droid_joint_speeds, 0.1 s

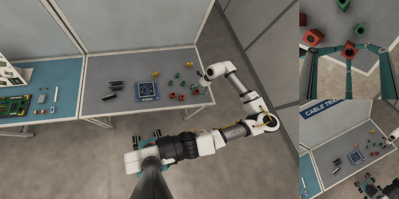R joints 28 96 -23 102 -85 90 -72, 407 -502 77, 1 0 -100, -16 -99 0, 39, tips 0 -23 199, 24 12 199, -25 13 199. Torso joints 305. Base. Camera 92 -25 944, 36 -8 -93, -23 -97 -1

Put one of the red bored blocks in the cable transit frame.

[0.35, -0.67, 0.62, 0.03, -0.36, 1.05, -0.31, 0.86, 0.000, 0.000, 0.000, 0.000, 0.000, 0.000, 0.000, 0.000, 0.000, -0.001, 0.000, 0.000, 0.00]
